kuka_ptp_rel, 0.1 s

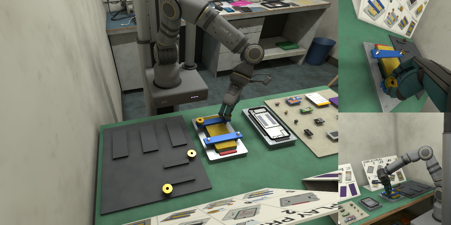R joints 2 23 42 103 -55 75 120, 456 139 857, 0 0 -100, 53 -85 1, 19, tips 8 24 104, 17 55 105, 3 55 105. Torso joints 419. Base. Camera 921 -167 1337, -74 14 -66, 22 97 -4

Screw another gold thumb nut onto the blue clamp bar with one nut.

PTP_REL {A1 -0.10, A2 0.13, A3 -0.06, A4 -0.16, A5 0.04, A6 0.20, A7 0.19}
GRIP(3.8)
